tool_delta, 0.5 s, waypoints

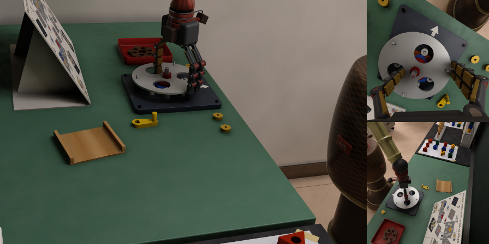R 34 641 1295, 0 100 0, 73 0 -69, 120. Camera 693, 4 51 86, 100 -9 0

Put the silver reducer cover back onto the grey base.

R500500501500500500512
